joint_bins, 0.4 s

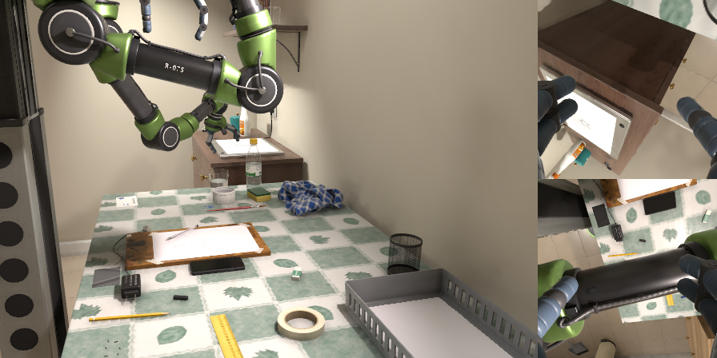R joints 2 67 132 -10 114 -3, 273 -195 603, -11 11 -99, 98 -15 -12, 90, tips 0 -54 145, 12 53 146, -12 53 146. L joints 40 30 86 -26 -115 -35, 524 667 187, 40 43 -81, -89 -6 -46, 90, tips 0 54 146, 12 -53 147, -12 -53 147. Torso joints 597. Camera 201 -1233 552, 25 93 -26, 97 -26 0

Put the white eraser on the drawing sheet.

152 87 138 98 123 108 138 128 133 128 128 123 128 128 123 128 123 97 163 150 136 187 110 128 116 117 128 141 116 128 141 116 128
